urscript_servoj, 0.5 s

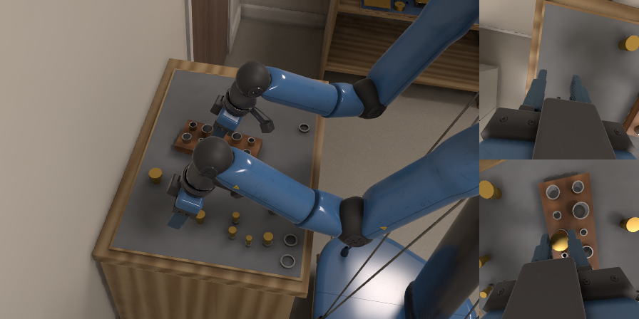R joints -24 23 96 -11 -101 29, 590 -40 93, 35 -6 -93, -16 -99 0, 29. L joints 0 24 98 0 -102 0, 628 216 113, 34 0 -94, 0 -100 0, 40. Torso joints 697. Base. Camera 435 811 1070, 7 -62 -78, -99 -16 4
servoj([-0.4109, 0.3963, 1.6781, -0.1978, -1.7569, 0.5000]) # right
rq_move(176) # right
servoj([-0.0011, 0.4229, 1.7060, -0.0040, -1.7786, -0.0038]) # left
rq_move(146) # left
set_torso([0.697])
set_base([0.000, 0.000, 0.0000])

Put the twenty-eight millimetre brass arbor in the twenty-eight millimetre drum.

servoj([-0.4030, 0.3921, 1.6627, -0.1777, -1.7466, 0.5041]) # right
rq_move(203) # right
